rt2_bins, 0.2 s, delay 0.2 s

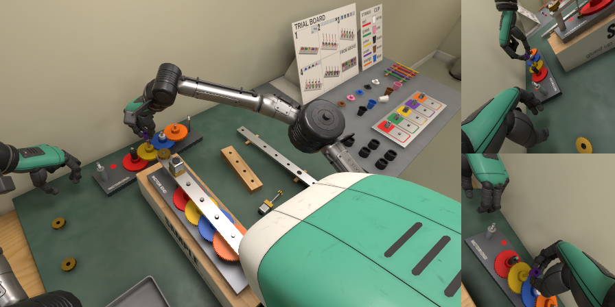R 720 22 106, 0 -8 -100, 92 38 -3, 10, tips 15 33 124, 23 60 126, 6 56 124, -10 42 58, -22 41 53. L 708 249 69, 0 0 -100, -25 97 0, 33, tips 15 -22 125, 24 -70 125, 7 -71 126, -10 -40 66, -21 -39 59. Base. Camera 201 189 621, 48 -46 -75, -62 -78 8

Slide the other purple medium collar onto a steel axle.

0 128 127 128 134 131 128 255 128 128 128 128 128 128 128 128 128 128 128 128 128 128 128 128 128 128 128 128 128 167 128 128 128 128 128 128 128 128 128 128 128 128 128 128 128 128 128 128
